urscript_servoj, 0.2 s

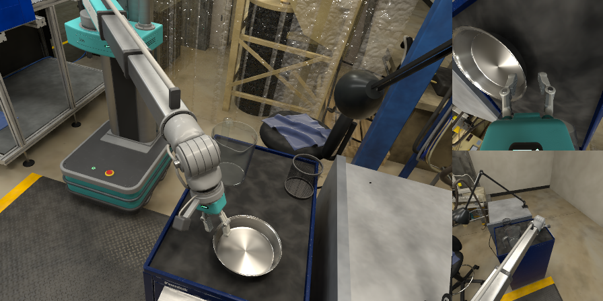R joints -44 290 290 11 -74 55, 832 794 35, 7 33 -94, -21 -92 -34, 35. Torso joints 629. Camera 1250 860 609, -76 -14 -63, -27 95 12
servoj([-0.7603, 0.290, 0.290, 0.1978, -1.2864, 0.9579])
rq_move(128)
set_torso([0.629])

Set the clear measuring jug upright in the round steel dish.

servoj([-0.7609, 0.292, 0.292, 0.1977, -1.2864, 0.9585])
rq_move(255)
